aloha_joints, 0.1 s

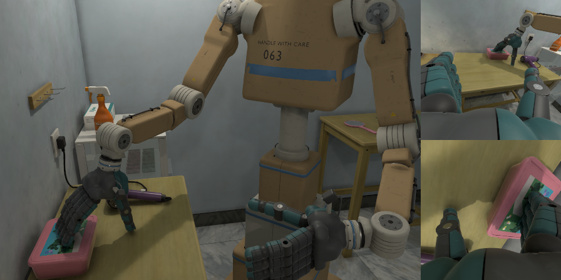R joints 35 12 57 6 -76 26, 661 -304 57, 26 -10 -96, 89 -35 28, 156, tips 0 -97 180, 43 93 183, 14 93 183, -14 93 183, -43 93 183. L joints 14 19 64 110 -67 -1, 577 155 170, 46 -88 -8, -87 -47 16, 156, tips 0 97 180, 43 -94 184, 14 -94 184, -14 -94 184, -43 -94 184. Torso joints 631. Camera 1136 425 626, -76 -54 -36, -57 82 -1
[0.237, 0.336, 1.121, 1.915, -1.163, -0.025, 1.00, 0.000, 0.097, 0.180, 0.043, -0.094, 0.184, 0.014, -0.094, 0.184, -0.014, -0.094, 0.184, -0.043, -0.094, 0.184, 0.607, 0.206, 1.000, 0.099, -1.323, 0.450, 1.00, 0.000, -0.097, 0.180, 0.043, 0.093, 0.183, 0.014, 0.093, 0.183, -0.014, 0.093, 0.183, -0.043, 0.093, 0.183, 0.631]

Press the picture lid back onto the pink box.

[0.237, 0.337, 1.120, 1.916, -1.164, -0.026, 1.00, 0.000, 0.096, 0.180, 0.043, -0.094, 0.184, 0.014, -0.094, 0.184, -0.014, -0.094, 0.184, -0.043, -0.094, 0.184, 0.654, 0.221, 0.912, 0.121, -1.288, 0.439, 1.00, 0.000, -0.097, 0.180, 0.043, 0.093, 0.183, 0.014, 0.093, 0.183, -0.014, 0.093, 0.183, -0.043, 0.094, 0.184, 0.631]
